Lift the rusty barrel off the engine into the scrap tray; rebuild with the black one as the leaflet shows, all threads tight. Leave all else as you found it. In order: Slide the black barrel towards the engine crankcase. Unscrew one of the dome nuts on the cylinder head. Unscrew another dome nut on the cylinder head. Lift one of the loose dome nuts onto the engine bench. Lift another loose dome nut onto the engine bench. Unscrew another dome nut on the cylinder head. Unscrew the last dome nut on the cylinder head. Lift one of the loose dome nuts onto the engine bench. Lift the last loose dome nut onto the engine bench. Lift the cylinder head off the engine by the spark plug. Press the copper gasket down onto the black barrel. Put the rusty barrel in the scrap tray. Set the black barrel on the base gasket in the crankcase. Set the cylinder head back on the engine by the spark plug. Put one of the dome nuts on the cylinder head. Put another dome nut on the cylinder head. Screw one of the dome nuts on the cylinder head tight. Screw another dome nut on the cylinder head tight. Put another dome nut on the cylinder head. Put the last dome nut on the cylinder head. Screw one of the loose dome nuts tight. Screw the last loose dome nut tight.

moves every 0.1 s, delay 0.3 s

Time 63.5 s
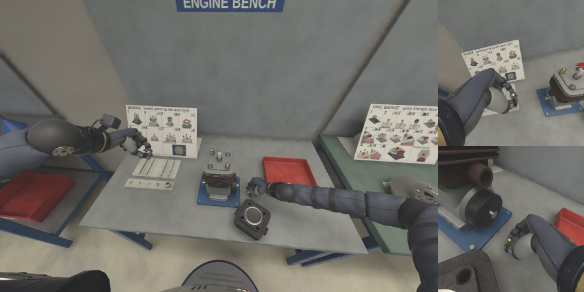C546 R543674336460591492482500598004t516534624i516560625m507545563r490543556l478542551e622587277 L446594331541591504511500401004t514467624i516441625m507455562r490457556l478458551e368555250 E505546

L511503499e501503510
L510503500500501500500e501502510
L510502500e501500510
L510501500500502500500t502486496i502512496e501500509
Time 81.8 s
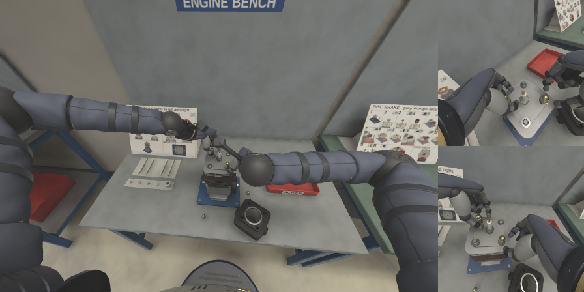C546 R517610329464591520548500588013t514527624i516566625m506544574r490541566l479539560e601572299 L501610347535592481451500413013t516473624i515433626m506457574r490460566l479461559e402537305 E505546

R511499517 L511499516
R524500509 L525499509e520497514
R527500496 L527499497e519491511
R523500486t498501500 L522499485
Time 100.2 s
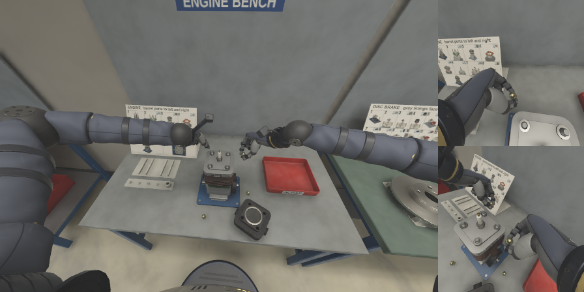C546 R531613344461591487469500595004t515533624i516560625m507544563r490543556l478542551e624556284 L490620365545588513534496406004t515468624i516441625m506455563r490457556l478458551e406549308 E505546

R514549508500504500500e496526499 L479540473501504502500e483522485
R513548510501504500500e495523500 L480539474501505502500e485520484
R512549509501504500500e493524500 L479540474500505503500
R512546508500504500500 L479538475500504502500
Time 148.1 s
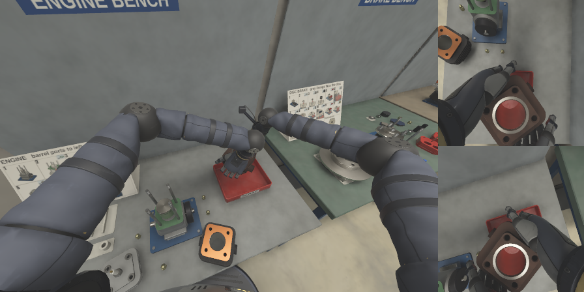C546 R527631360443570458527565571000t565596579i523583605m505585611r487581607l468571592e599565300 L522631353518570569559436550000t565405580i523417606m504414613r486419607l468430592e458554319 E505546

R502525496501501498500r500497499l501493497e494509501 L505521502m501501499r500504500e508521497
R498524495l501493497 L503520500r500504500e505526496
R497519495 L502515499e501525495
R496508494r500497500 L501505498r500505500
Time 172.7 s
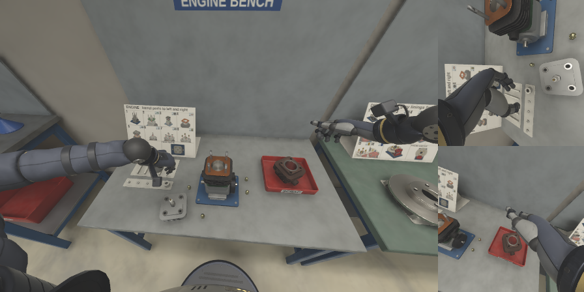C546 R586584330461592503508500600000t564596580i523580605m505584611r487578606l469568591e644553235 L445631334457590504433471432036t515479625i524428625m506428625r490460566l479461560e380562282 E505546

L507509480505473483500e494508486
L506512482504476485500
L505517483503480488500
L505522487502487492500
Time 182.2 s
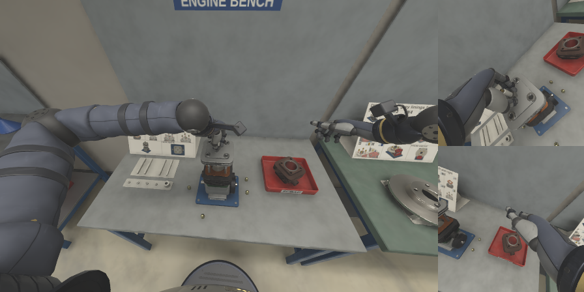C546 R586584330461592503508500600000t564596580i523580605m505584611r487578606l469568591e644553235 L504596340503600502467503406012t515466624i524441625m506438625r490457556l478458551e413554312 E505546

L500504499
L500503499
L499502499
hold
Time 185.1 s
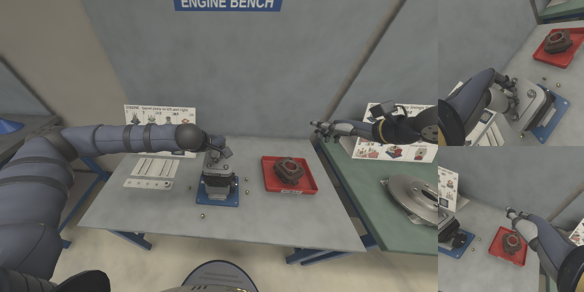C546 R586585330462592503508500600000t564596580i523580605m505584611r487578606l469568591e644553235 L504612341505600503450505413014t518468625i524440625m506438625r490457556l478458551e409563310 E505546

L499473499t498509499i500490500m500491500r500502506l501503503e498481501
L500466499t498506500r500501504l500501504
L501467499r500501503l500501503
L500480499r500500502l500500502
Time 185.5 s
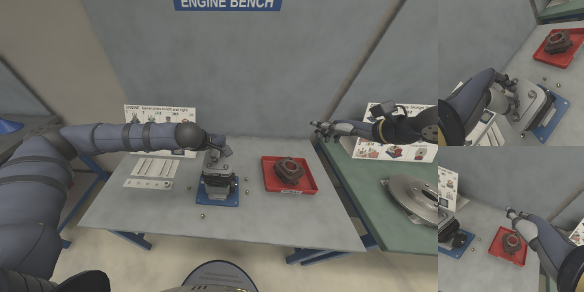C546 R586584330461592503508500600000t564596580i523580605m505584611r487578606l469568591e644553235 L504609341505600503450505413025t518474625i524435625m506433625r490457557l478459551e409561310 E505546

Lt499500500l500500502
Lm500500501r500500502
L500500500r500500502l500500502
Lr500500502
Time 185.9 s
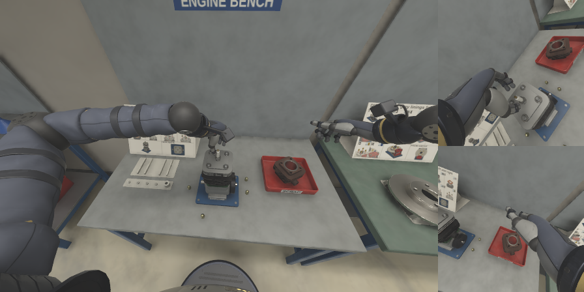C546 R586584330461592503508500600000t564596580i523580605m505584611r487578606l469568591e644553235 L504596341505600503450505413038t516480625i524427625m506427625r490459562l478461556e409554310 E505546

Lr500500502l501500502
L501500500
L501500501r500501501
Lr500501501l500500501
hold
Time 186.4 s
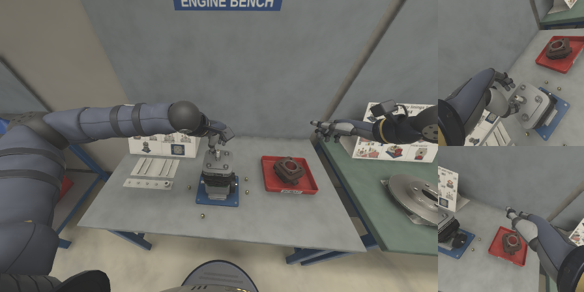C546 R586584330461592503508500600000t564596580i523580605m505584611r487578606l469568591e644553235 L504596341505600503450505413038t515480624i524427625m506427626r490459565l479461558e409554310 E505546

hold
Lt500501500i499498500m500501499
Lt500508501i498490502m500509495
Lt500519501i495478501m499525477
Lt500527500i495472499m500526462
Lt500525498i494478497m501518459
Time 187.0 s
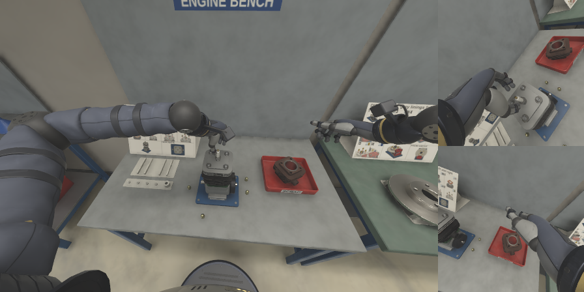C546 R586584330461592503508500600000t564596580i523580605m505584611r487578606l469568591e644553235 L505596341505600503450505413038t515480624i524426625m506427625r490460566l479461560e409554310 E505546

Li495489497m501507475
Lm500501488
Lm500500495
Li500498499
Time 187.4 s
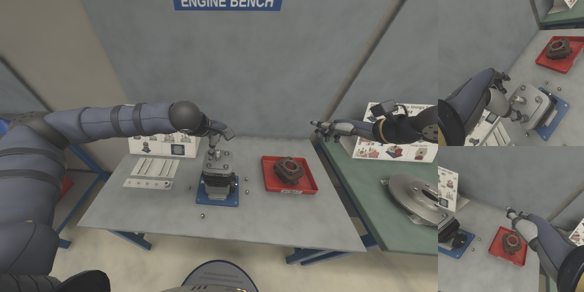C546 R586584330461592503508500600000t564596580i523580605m505584611r487578606l469568591e644553235 L505596341505600503450505413067t515508624i517396625m506456583r490460566l479461560e409554310 E505546

Rt501500501i500501501
Rt510487509i499504508m500494499r500498499 Lm500500499
Rt510456528i496513517m500483494r500488496l501494498
Rt488426541i494520517m501465476r501473484l504483492
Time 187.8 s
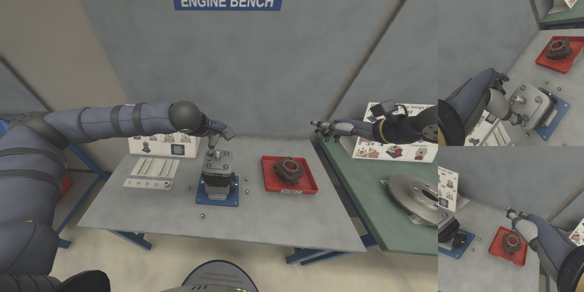C546 R586584330461592503508500600000t564596580i523580605m505584611r487578606l469568591e644553235 L505596341505600503450505413070t515512623i515397625m506456575r490460566l479461560e409554310 E505546

Rt448410534i494519509m502467467r503468471l507474479
Rt448432517i496510502r505475469l507478475
Rt459461502i498504500r503489479l506488479
Rt481485497m500498495r500496489l505497491
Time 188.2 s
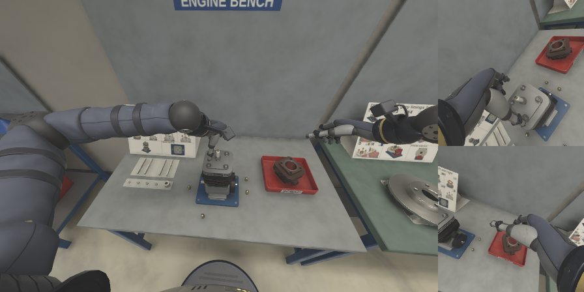C546 R586584330461592503508500600021t568542615i518599624m505557596r486558596l472557586e644553235 L505596341505600503450505413070t515512623i515399625m506456574r490460566l479461560e409554310 E505546

Rt492495498r500499494l502499495
Rl502500497
hold
hold
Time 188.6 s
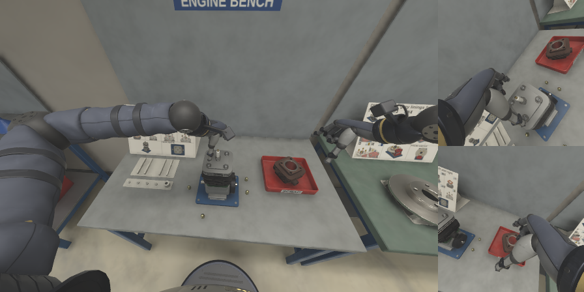C546 R586584330461592503508500600071t516489623i515604624m506544575r490540568l477539562e644553235 L505596341505600503450505413070t515512623i515399625m506456574r490460566l479461560e409554310 E505546

hold
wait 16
R496494501500499501500t500507502i500497501 L493492499500499499500t500492502i500503501
R490492502500498501500t500515502i500488501 L485489499499497498500t500483501i500511500
R482510502500497500500 L474506498499494497500t500484501
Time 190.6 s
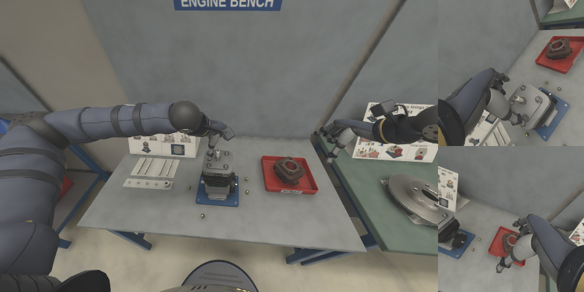C546 R586584330461592503508500600071t515488623i515604624m506544575r490540566l479539560e644553235 L505596341505600503450505413070t515512623i515398625m506456574r490460566l479461560e409554310 E505546

R476532503500495500500i500489500 L465527497499491497500t500488500i500509499
R474542504500494500500i500490500 L461536498499490497500t500488500i500510500
R475544504500495500500i500488500 L461537498499490497500t500486500i500513500e470516472
R475544504500495501500t499501498i499489500 L462537497499490496500t500487500i500512500e470513469
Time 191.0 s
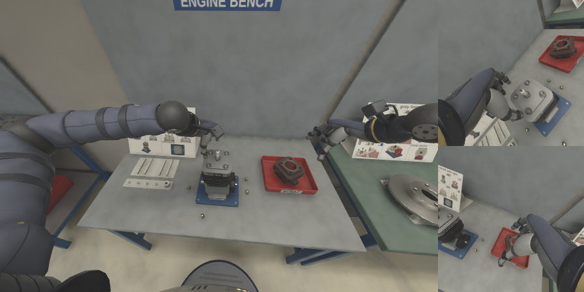C546 R581587331461592502504500600052t515501625i515592626m506544575r490540566l479539560e644553238 L496597340508600503456506410048t515496624i515410625m506456574r490460566l479461560e403554307 E505546

R475543504500494501500t499507499i499489500 L463538495499490496500t500490500i500511500
R475543504500495500500t500510500i500488500 L467541491499489496500t500492500i500510500
R474543504501495500500t500510500i500494500 L473542487499488495500t500494500i500505500
R475543504501495500500t500510500i500494500e491516524 L485543480498488493500t500498500i500505500
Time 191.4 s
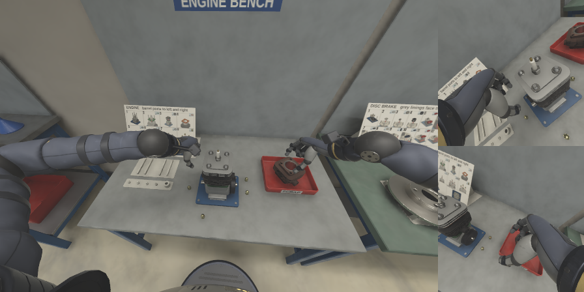C546 R569607332460592498495500600042t515505625i515579626m506544575r490540566l479539560e643557246 L479614339513599503471506404027t515482624i515423625m506456574r490460566l479461560e389562294 E505546

R476543504500495500500t500510500e489517525 L497542474498490492500
R475543504500495501500t500510500e487519525 L510538469498491491500t500495499i500508499m500500499r500500499l500500499
R475544503500495501500t500503500i500495499m500500499 L519534466497492491500t500497499i500503499m500501500r499500500l501500500
R475543503500495500500t500502500i500499500m500499500 L524531465497493492500t500499500i499499500m500500501
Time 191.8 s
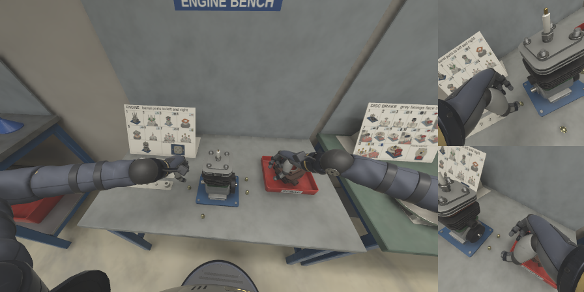C546 R558626334461592494487500599025t515517625i515570626m506544574r490540566l479539560e639563257 L471633332522598503489506401017t515476624i516431626m506456574r490460566l479461560e382570282 E505546

R476543504501495500500t500503500 L525530466498493492500m500500501r500500501
R480544504501496500500m500500501 L523533469498493493500e516534499
R484543502500497500500 L518537475498494494500i500499500e516531497
R491537501500498500500 L511534486e512523495
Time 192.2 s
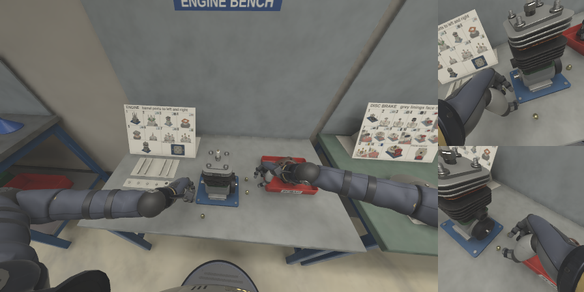C546 R547645336460591491478501598017t515523625i515567626m506543574r490540566l479539560e632573268 L479648317534594503501502400013t515473624i515434625m506457574r490460566l479461559e384583279 E505546

R498528500 L504528495e507514496
R501515500 L501516499
L500505499500500500500
hold
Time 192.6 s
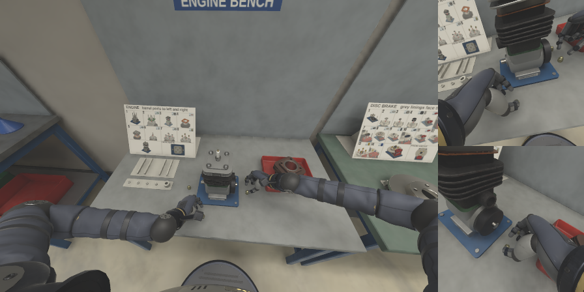C546 R541663336461591489474501597015t515526625i515568626m506543575r490540566l479539560e625584274 L486662308540591503508500400015t515474624i515432625m506457575r490460566l479461560e391596278 E505546

L499499500
R500501500 L499501500
R500509500 L500509500500502500500
R500517500 L500517499500504500500
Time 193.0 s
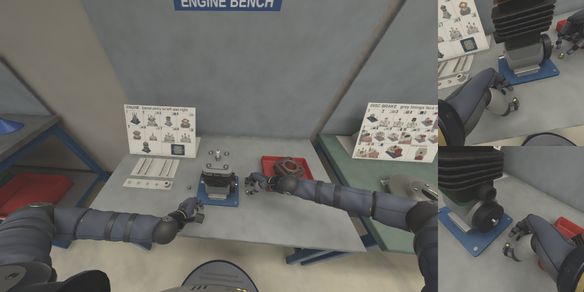C546 R541665336461591489474500597014t515526625i515568626m506543575r490540566l479539560e624586274 L486665308540591503508500400015t515474624i515432625m506457575r490460566l479461560e392598277 E505546

R501519501 L499519499
R500516500 L499516499
R500509500 L500509500
hold
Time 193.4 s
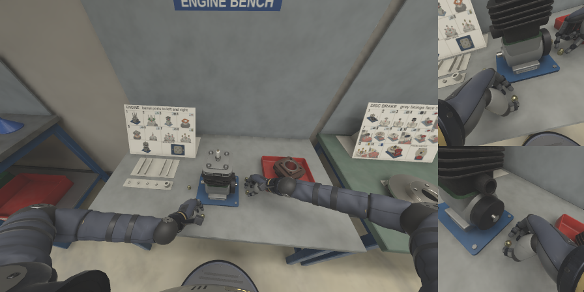C546 R541670336461591489474500597014t515526625i515568626m506543575r490540566l479539560e623588274 L486670307540592502505500400015t515474624i515432625m506457575r490460566l479461560e392599277 E505546

hold
Ri500500499
R500502499500500500500t499500499
L500501501
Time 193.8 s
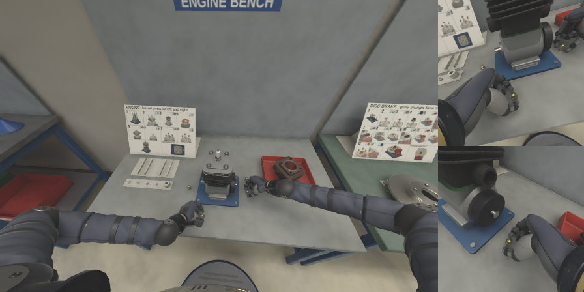C546 R541673337461591489474500597015t516526625i515567626m506543575r490540566l479539560e621591274 L486673307540591502505500400015t515474624i515432625m506457575r490460566l479461560e393601276 E505546

R500502500
Rt498499500
hold
Rt499503500i500498500m500500499
Rt500508499i501493499m500500497r500501498l500500498
Rt500510498i501491498r500500497l501500497 Lt500495500i500505500
Rt500513497i501489497m500500497r500500497
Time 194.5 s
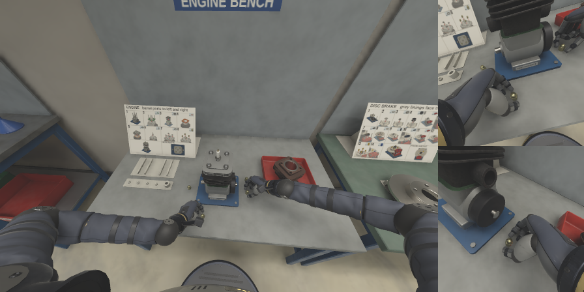C546 R541673337461591489474500597015t516525624i515567625m506544575r490540566l479539560e621591274 L486673308540591502504500400015t515475624i515432625m506457575r490460566l479461560e393600276 E505546

R500501500t500511497i501491497m500500497r500500497l501501497 Lt500495500i500505500
Rm500500497r500500497 Lt499495500i500505500
Ri501492498m500500497r500500497l500500498 Lt499495500i500505500
Ri501491498m500500497r500500497l500500498 Lt499495500
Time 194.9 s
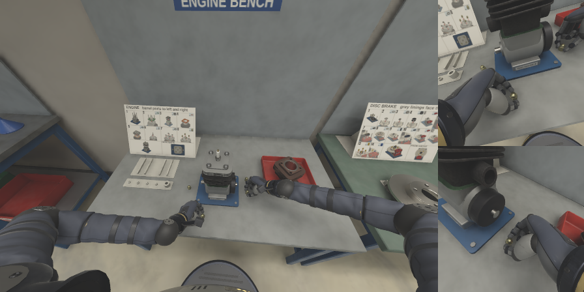C546 R541673337461591489474500597005t516532623i516560624m506544571r490540563l479539557e621591274 L486673308540591502504500400010t516472625i515436625m506457574r490460566l479461560e393600276 E505546

Rt500505499i501495499m500500497l500500498 Lt500496499i501503499
Rt500507498i501494498m500500497r500501497l500501498 Lt500491497i501508497m500500498r500500498l500500498
Rt500508498i501492498m500500497l500501498 Lt500486495i502513495m500500497r500500497
Rt500510497i501491497m500500497r499501498 Lt500485495i502513495m500500497l500500497
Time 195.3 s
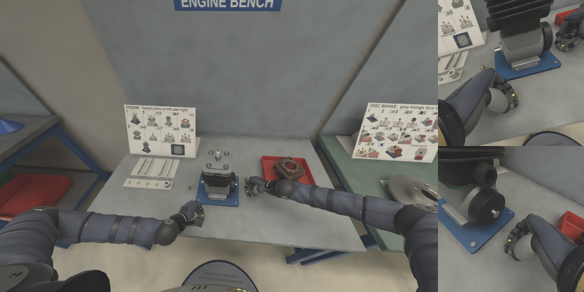C546 R541673337461591489474500597004t516533623i516560624m507544567r491540559l479540554e621591274 L486673308540591502504500400006t516469625i515440626m506457575r490460566l479461560e393600276 E505546

Rm500501498r499501499l500501499 Li502513495m500500497r500500497
Rt500511497i502490497l500501499 Lt500490497i501509497m500500497r500500497l501500497
Rm500501499r500502499 Lt501489497i502510497m500500497r500500497
Lt500490497i501509497m500500497r500500497l501499498
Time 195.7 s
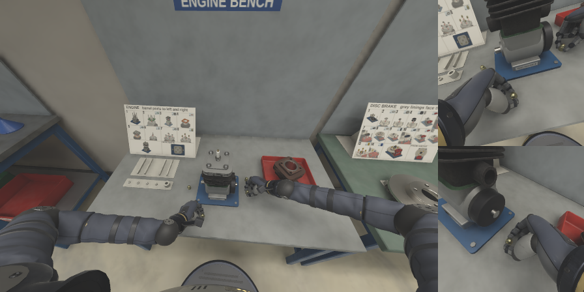C546 R541673337461591489474500597004t516533623i516560624m507544564r490541557l479541552e621591274 L486673308540591502505500400004t516468624i516441625m506456572r490460564l479461557e393601276 E505546

R500497500 L500497500t500494498i501506498m500500497r500500497l500500498
R500490500 L500490500m500500497r500499498l500499498e497494503
R500481501t500506499i500493498 L500481500m500500497e496490505
R500475501t500502500i500496499 L500475500i501506499r499498499l500499499
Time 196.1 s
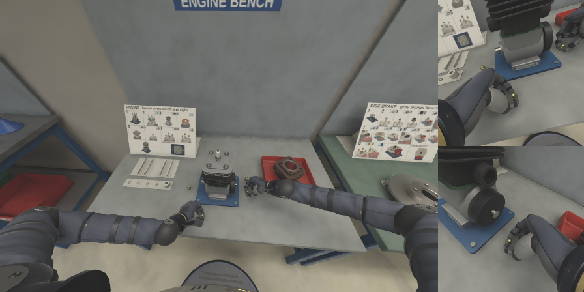C546 R541673337461591489474500597004t516533623i516560624m507545563r490543556l478542551e621591274 L486673307540591502505500400004t516468624i516441625m506456568r490460560l479460554e393601276 E505546

R499479500m500500501r500500501l500500501 L500479500
R500489499t501504499m500500502 L500490500
Rt501505499r500499502l501499501
hold
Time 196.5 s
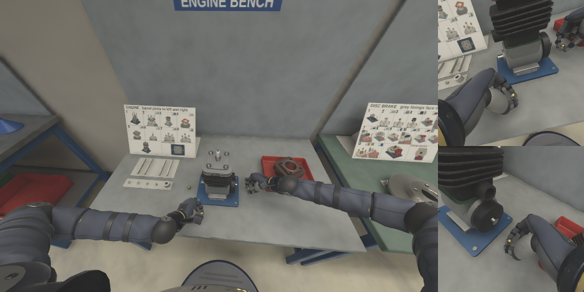C546 R541665337461591490474500597006t515532624i516560625m507545562r490543556l478542551e623587274 L486665307540591502505500400005t515469624i516441625m506456565r490459558l479459553e391597277 E505546

L500500500
hold
R498493503500498500500 L496494504500499500500
R495479510500496500500e499480515 L490483513500496500500
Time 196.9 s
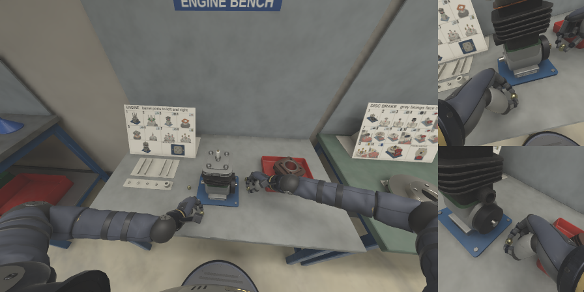C546 R542664336461591489474500597005t516532624i516561625m507545564r490542558l479541552e624586273 L486664307540591502505500400005t515468624i516440626m506456565r490458558l479459552e390596277 E505546

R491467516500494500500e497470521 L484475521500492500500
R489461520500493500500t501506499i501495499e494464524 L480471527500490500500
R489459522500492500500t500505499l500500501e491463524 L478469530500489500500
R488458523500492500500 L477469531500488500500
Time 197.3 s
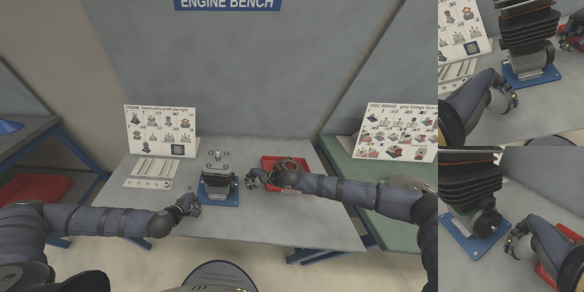C546 R540657339461591488470500595005t516532624i516561625m507545564r490542558l479541552e624581276 L483659311540591504509500400005t515468624i516440626m506456565r490458558l479459552e389594278 E505546

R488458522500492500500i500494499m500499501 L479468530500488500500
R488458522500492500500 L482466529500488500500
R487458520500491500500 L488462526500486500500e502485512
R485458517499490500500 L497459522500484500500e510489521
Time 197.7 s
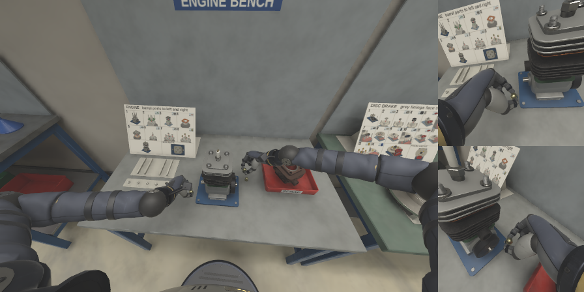C546 R535639349463591484459500591005t515533624i516561625m507545564r490542558l478541553e621567286 L473645325539591511526500404005t515468624i516440626m506456565r490458558l479459552e384585278 E505546

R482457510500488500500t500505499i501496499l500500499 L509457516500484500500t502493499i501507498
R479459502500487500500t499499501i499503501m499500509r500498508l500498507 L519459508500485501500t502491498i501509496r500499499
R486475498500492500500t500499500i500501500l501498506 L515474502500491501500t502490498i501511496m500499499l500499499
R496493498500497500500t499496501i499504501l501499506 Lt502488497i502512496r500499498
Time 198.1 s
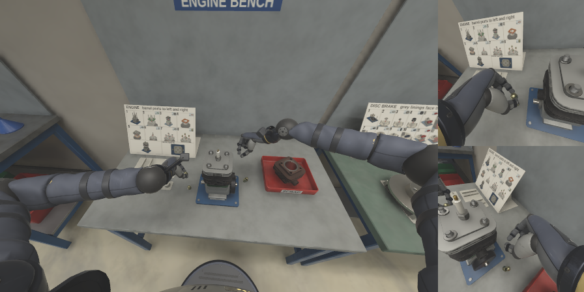C546 R529620357466591478446500584000t516537623i516556624m507544565r490542558l478541553e615560292 L469628336536591519547500412005t515468624i516440626m506456565r490458558l479459552e385579283 E505546

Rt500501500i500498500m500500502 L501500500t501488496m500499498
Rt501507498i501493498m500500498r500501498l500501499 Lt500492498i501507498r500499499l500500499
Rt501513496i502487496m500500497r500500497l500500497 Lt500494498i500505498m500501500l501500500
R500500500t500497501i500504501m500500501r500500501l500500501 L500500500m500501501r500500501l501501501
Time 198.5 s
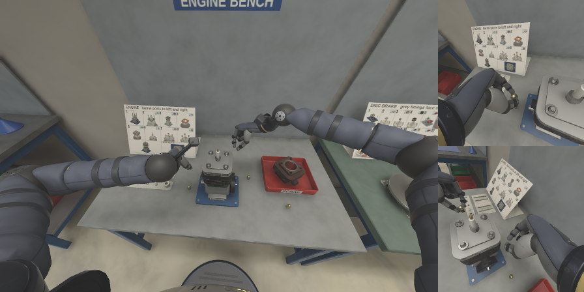C546 R524612356468591475438500578000t515536624i516557625m506544574r490540566l479539559e612558295 L474619337533592523557500418005t516468624i516441625m506455564r490458557l478458551e393579292 E505546

R505503497500502500500t499487502i498514502m500500502r500500502l500500502 Li501506498
R515509490500506500500t499485502i498515502l500500502 Lm500500501
R525515483500510500500
R532520478500513500500t500495500
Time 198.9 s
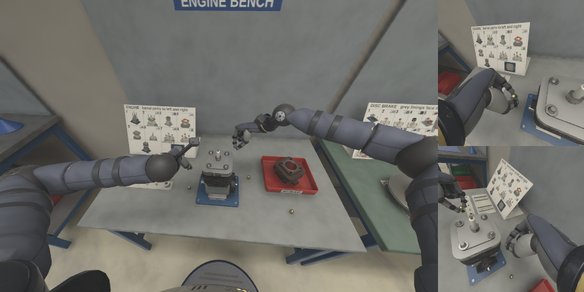C546 R524612356468591475438500578000t515539623i517554624m506544573r490540565l479539559e612558295 L474619338533592523556500417005t516469624i516441625m507456564r490457557l479459552e393579292 E505546

R536523476500515500500
R536523475500516500500
R535523475500515500500e525503466
R535524475500515500500e522505466
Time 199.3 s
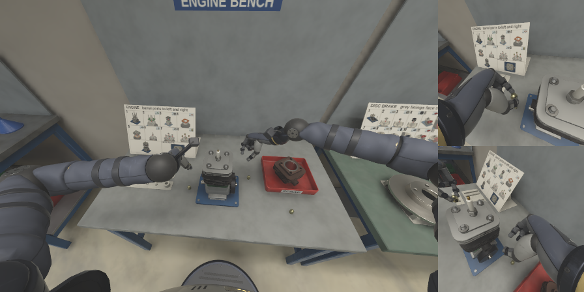C546 R536619349465592481452500588014t515526624i515567626m506544574r490540566l479539560e621558287 L474619338533591523556500417005t516469624i516441625m507456564r490457557l479459552e393579292 E505546

R536524475500515500500
R536523476499515500500
R536523476499516500500
R535524476500516500500
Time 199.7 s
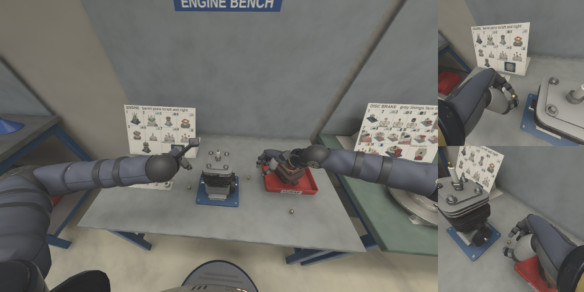C546 R552630338461592490474500597015t515526624i515567626m506544574r490540566l479539560e633559271 L474619338533592523556500417005t516469624i516441625m507456564r490457557l479459552e393579292 E505546

R535523476500515500500
R535523476500515500500
R535524476500515500500
R536524476500515500500
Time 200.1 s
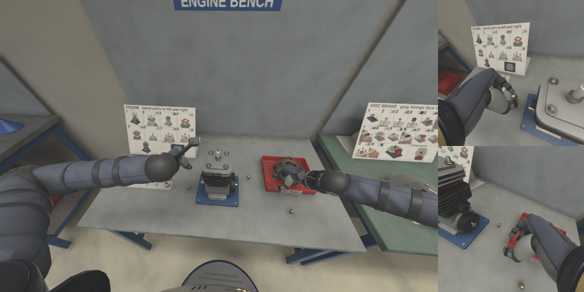C546 R567640328459591499498500600015t515526624i515567626m506544574r490540566l479539560e640565254 L474619338533591523556500417005t516469624i516441625m507456564r490457557l479459552e393579293 E505546

R533525478500514500500
R526530481500512500500
R518533487500509500500
R508530495
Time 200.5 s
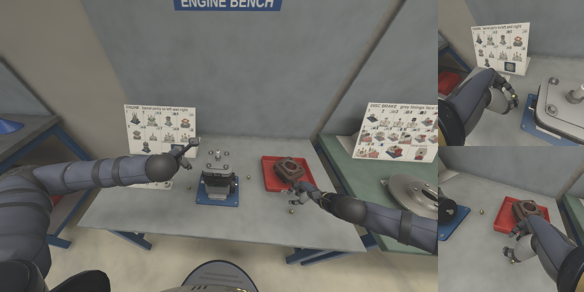C546 R583651318460591508521500598015t515526624i515567626m506544574r490540566l479539560e643566239 L474619338533591523556500417005t516469624i516441625m507456564r490457557l479459552e393579293 E505546

R502521499
R500509500500500499500
hold
hold
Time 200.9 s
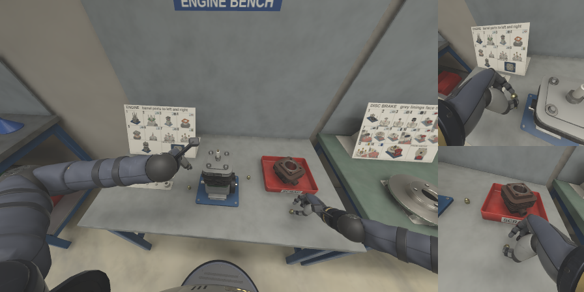C546 R590664313461591512531500595015t515526624i515567626m506544574r490540566l479539560e643569237 L474619338533592523556500417005t516469624i516441625m507456564r490457557l479459552e393579292 E505546

R500500500
R500505500500498500500
R500513500500493500500e498505506
R500519499500492500500e498506508
